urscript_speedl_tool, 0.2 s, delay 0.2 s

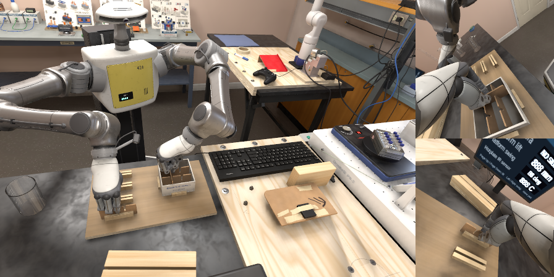R -203 599 407, 3 100 -8, 23 -8 -97, 0, tips 17 42 135, 18 58 136, 7 47 80, -11 43 71. L -71 583 547, -1 100 -1, 94 1 33, 0, tips 17 -42 134, 18 -56 135, 7 -49 68, -11 -46 60. Base. Camera 657, 6 62 78, 100 -9 0

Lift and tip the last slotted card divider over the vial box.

speedl(in_tool([0.000, 0.000, 0.000, 0.00, 0.00, 0.00]), a=5) # right
rq_move(254) # right
set_thumb([0.000, 0.000, 0.000]) # right
set_index([0.000, 0.000, 0.000]) # right
set_middle([0.000, 0.000, -0.006]) # right
set_ring([0.000, 0.000, -0.009]) # right
speedl(in_tool([-0.002, -0.002, 0.017, 0.00, 0.00, 0.00]), a=5) # left
rq_move(255) # left
set_thumb([0.000, 0.000, 0.000]) # left
set_index([0.000, 0.000, 0.000]) # left
set_middle([0.000, 0.000, 0.000]) # left
set_ring([0.000, 0.000, 0.000]) # left
set_base([0.000, 0.000, 0.00])
